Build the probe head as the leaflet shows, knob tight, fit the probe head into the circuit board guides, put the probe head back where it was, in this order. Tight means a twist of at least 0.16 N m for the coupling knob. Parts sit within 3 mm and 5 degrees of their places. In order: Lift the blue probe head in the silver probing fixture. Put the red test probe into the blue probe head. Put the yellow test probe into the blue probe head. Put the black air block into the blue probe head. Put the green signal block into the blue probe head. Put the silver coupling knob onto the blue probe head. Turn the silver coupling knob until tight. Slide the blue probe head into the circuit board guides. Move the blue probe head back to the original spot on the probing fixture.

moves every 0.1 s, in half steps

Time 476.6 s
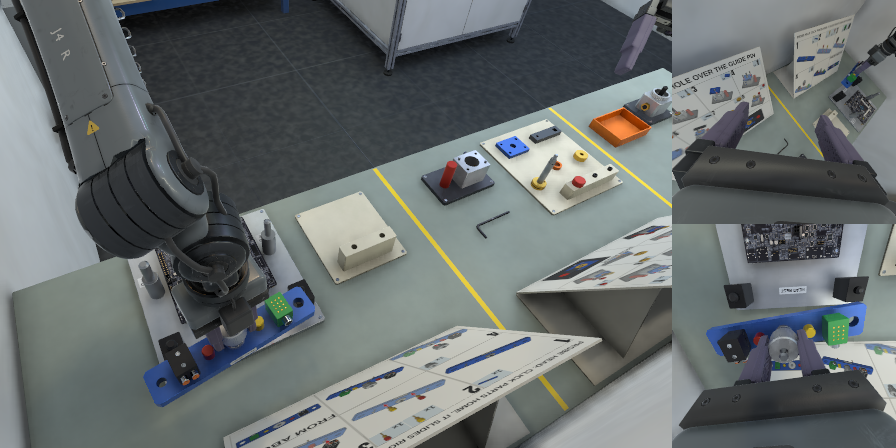C552 R477645310500600501584500554037e438541363 L620585378466566433407485533094e633554495

R505526488493526499500
R499530498491508500500
R497534504489500501500
R498536505488498502500
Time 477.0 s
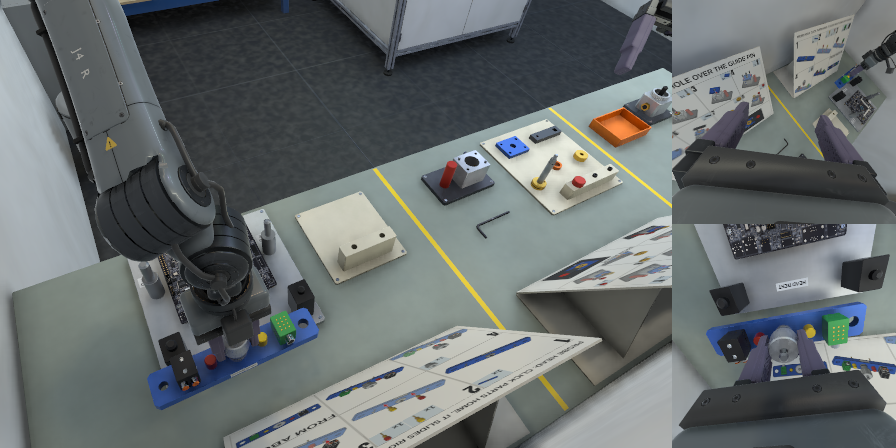C552 R477653310500600493588504547037e439545366 L620585378466566433407485533094e633554495

R499532507488498502500
R497526506489498501500
R497518506493500499500
R497512506496500500500
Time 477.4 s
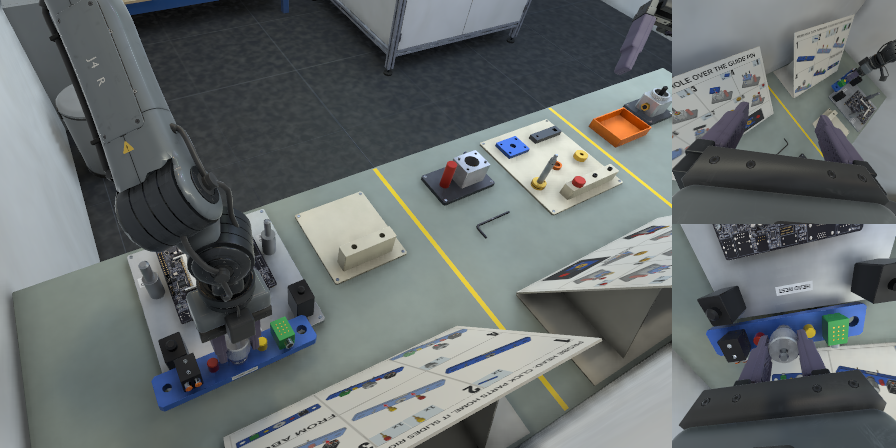C552 R477660312499599486588507547037e439547369 L620585378466566433407485533094e633554495

R499504503
R500500500
hold
hold
hold
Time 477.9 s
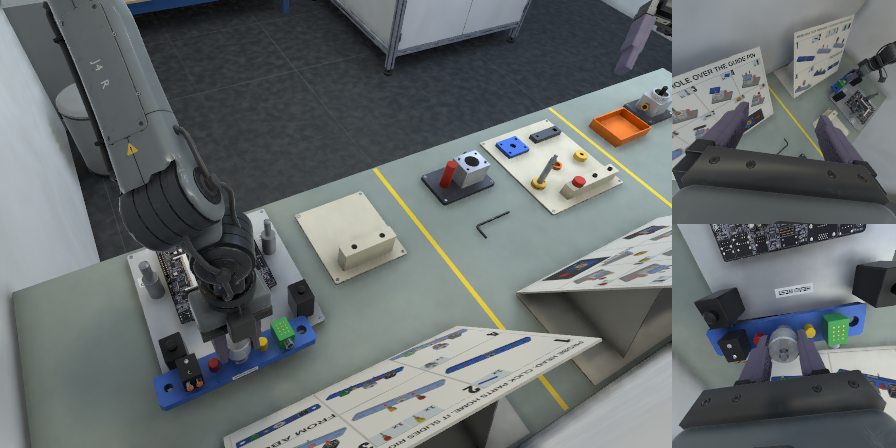C552 R477661312499599486588507548037e439548370 L620585378466566433407485533094e633554495

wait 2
R498494496
hold
R498494496
hold
R499494498500502500500
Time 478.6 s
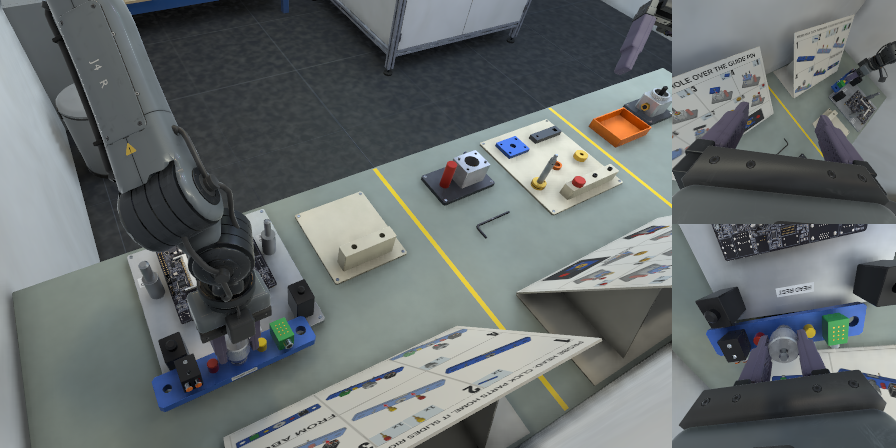C552 R477660312499599486588507548037e439548370 L620585378466566433407485533094e633554495

hold
R498498501
R496502505
R494504505
